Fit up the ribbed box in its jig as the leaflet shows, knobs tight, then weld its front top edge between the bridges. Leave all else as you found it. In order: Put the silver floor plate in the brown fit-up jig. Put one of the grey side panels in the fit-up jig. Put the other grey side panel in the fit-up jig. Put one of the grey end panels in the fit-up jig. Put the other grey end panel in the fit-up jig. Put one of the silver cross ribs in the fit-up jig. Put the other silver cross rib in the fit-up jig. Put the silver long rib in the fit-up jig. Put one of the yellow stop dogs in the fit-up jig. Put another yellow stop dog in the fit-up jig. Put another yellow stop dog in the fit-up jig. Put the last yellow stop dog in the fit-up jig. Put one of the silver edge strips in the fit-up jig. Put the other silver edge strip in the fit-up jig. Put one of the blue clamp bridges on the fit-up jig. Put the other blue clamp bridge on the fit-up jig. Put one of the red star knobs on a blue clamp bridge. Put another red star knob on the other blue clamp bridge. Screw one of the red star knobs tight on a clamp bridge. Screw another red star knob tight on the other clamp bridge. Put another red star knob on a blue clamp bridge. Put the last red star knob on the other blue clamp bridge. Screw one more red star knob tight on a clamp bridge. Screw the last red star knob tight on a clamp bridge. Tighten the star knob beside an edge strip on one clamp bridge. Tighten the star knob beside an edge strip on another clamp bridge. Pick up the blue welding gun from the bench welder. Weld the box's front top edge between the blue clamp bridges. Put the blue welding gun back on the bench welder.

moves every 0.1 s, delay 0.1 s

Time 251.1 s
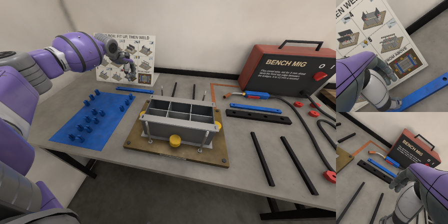C545 R602546280500600499525501597063t515507624i523586626m506586625r490540566e614534194 L445585405500600500481500402034t515478624i524429625m506428625r490460566e409535314

hold
hold
hold
L501509500
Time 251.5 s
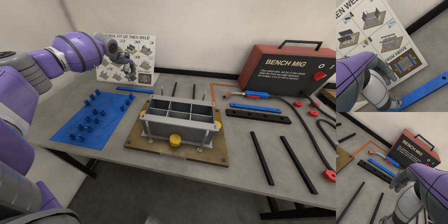C545 R602546280500600499525501597063t515507624i523586626m506586625r490540566e614534193 L445585405500600500481500402034t515478624i524429625m506428625r490460566e409535313

L501519500
L501525500
L500524500
L500515500500501500500
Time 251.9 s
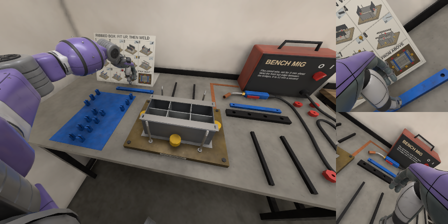C545 R602546280500600499525501597063t515507624i523586626m506586625r490540566e614534193 L445591405500600500481500402034t515478624i524429625m506428625r490460566e410537313

hold
hold
hold
L500507500
L500514500
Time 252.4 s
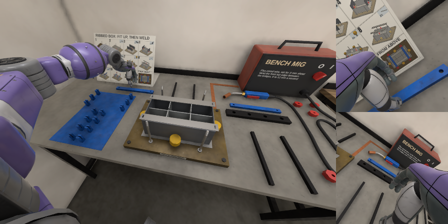C545 R602546280500600499525501597063t515507624i523586626m506586625r490540566e614534194 L445595405500600500480500402034t515478624i524429625m506428625r490460566e410538314

L500520501500499500500
L500522501
L500520500
L500514500
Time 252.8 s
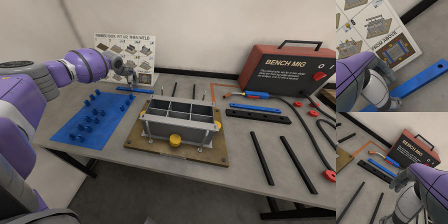C545 R602546280500600499525501597063t515507624i523586626m506586625r490540566e614534194 L445602406500600500481500402034t515478624i524429625m506428625r490460566e411541314

L500509500
L500507500
hold
hold
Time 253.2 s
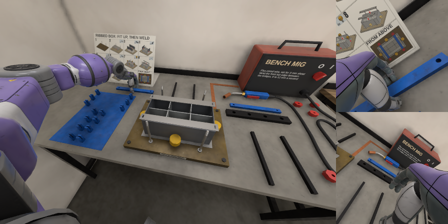C545 R602546280500600499525501597063t515507624i523586626m506586625r490540566e614534194 L445607406500600500481500402034t515478624i524429625m506428625r490460566e412542314

hold
Lt500495500i500505500m500504500
L500503500
Li500505500m500504500
L500504500t500495500i500505500m500504500
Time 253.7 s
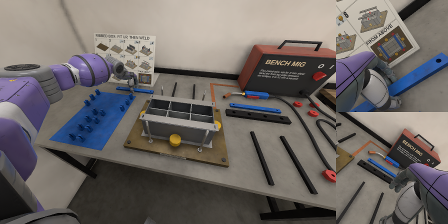C545 R602546280500600499525501597063t515507624i523586626m506586625r490540566e614534194 L445607406500600500481500402029t515476624i524433625m506432625r490460566e412542315

L500504500500500500500i500505500m500504500
Lt500495500i500501500m500504501
Lt500494499m500499500
Lt501493500
hold
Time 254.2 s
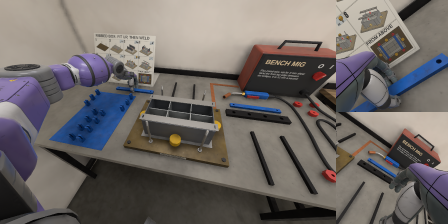C545 R602546280500600499525501597063t515507624i523586626m506586625r490540566e614534194 L445607406500600500481500402025t514474625i524434626m506434625r490460566e412542315

hold
L500504501
Lt501490497i499506499m500504499r500500499
Lt502482494i498509497m500507497r500500497
Lt503476491i498512496m500510496
Lm500508497r500500497
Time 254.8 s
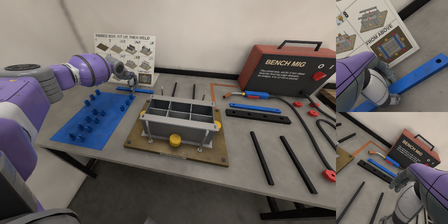C545 R602546280500600499525501597063t515507624i523586626m506586625r490540566e614534194 L445607406500600500481500402020t515471624i524436625m506435624r490460564e412542315

Lr500500497
Lt502477493
Lr500500497
Lr500500497
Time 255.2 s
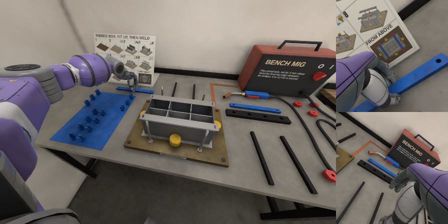C545 R602546280500600499525501597063t515507624i523586626m506586625r490540566e614534194 L445607406500600500481500402020t515470624i524436625m507435624r490460561e412542315

hold
Lr500499497
hold
hold
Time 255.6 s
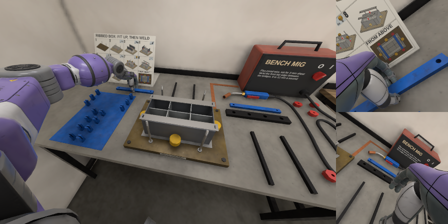C545 R602546280500600499525501597063t515507624i523586626m506586625r490540566e614534194 L445607406500600500481500402020t515470624i524436625m507435624r490459557e412542315

L500500500500500500500r500499499
hold
L500497501
L500491500501501500500
L500473501501507500500
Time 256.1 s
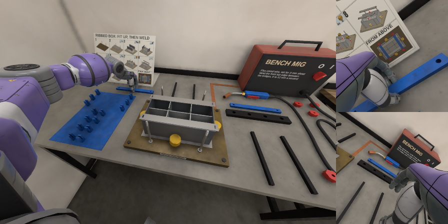C545 R602546280500600499525501597063t515507624i523586626m506586625r490540566e614534193 L445607405500600499481499402020t515470625i524435625m507435625r490458556e412542314

L500455500501514500500
L502444496500518499500
L505447491500520500500
L511454482500521500500
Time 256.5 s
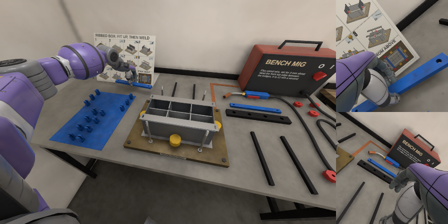C545 R602546280500600499525501597063t515507624i523586626m506586625r490540566e614534193 L445593405500600500466500406020t514469625i524435625m507434625r490458556e410538313

L516463473500521500500
L522471464499520499500t503479493m499510497r500499500
L526474458499520499500
L527477455499520500500
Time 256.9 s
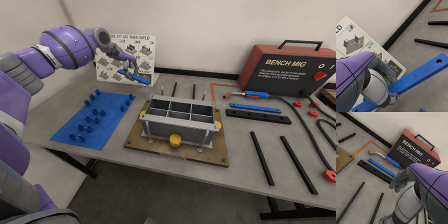C545 R602546280500600499525501597063t515507624i523586626m506586625r490540566e614534193 L451577395500600500440500420020t514469625i524435625m507434625r490458556e404534310

L527477455500521500500
L527477456500520500500
L527477455499520499500
L527478455499520499500
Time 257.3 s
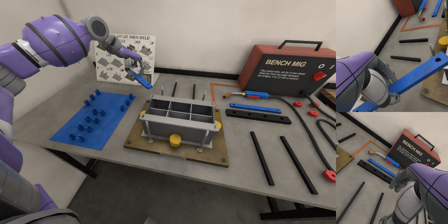C545 R602546280500600499525501597063t515507624i523586626m506586625r490540566e614534193 L462568377500600501420500440020t514469625i524435625m506435625r490457556e399532305

L527478455499520500500
L527477456499520500500e500494502
L527477456499520500500e503494503
L527477455499520500500e505495506
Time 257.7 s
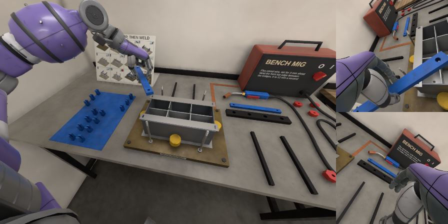C545 R602546280500600499525501597063t515507624i523586626m506586625r490540566e614534193 L473560358500600501406500466020t514469625i524435625m506435625r490457556e398531304

L527480456499521500500e508497508
L523488462499520500500
L519501469499520500500
L512522481499520500500
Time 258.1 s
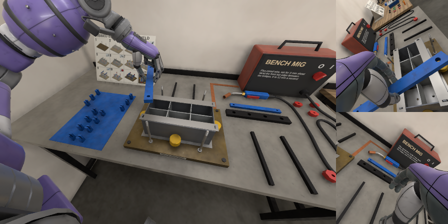C545 R602546280500600499525501597063t515507624i523586626m506586625r490540566e614534193 L483553341499600501400499494020t514469625i524435625m506435625r490457556e400529306

L506537492499519499500
L501534498499512499500i499511497m499510495
L500522500
L500508500
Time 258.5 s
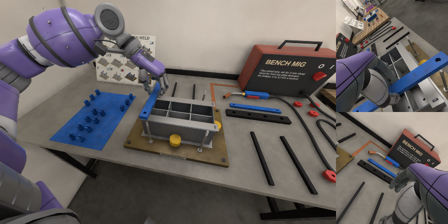C545 R602546280500600499525501597063t515507624i523586626m506586625r490540566e614534193 L487565336500600500402500519020t514469625i524435625m506435625r490457556e402532307

L500502500
hold
hold
L500499500
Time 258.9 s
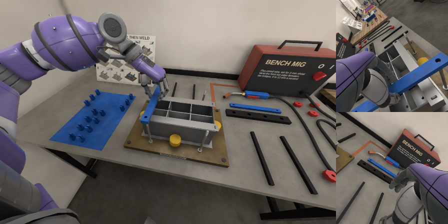C545 R602546280500600499525501597063t515507624i523586626m506586625r490540566e614534193 L487567336500600500402500519020t515470625i524435625m505435625r490457556e401533307

L500500501
hold
L500499500
hold
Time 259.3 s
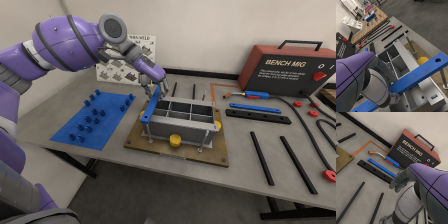C545 R602546280500600499525501597063t515507624i523586626m506586625r490540566e614534193 L486568337500600500402500519020t515470625i524435626m505435625r490457556e401533307

hold
hold
L499500499
L499501499500501500500
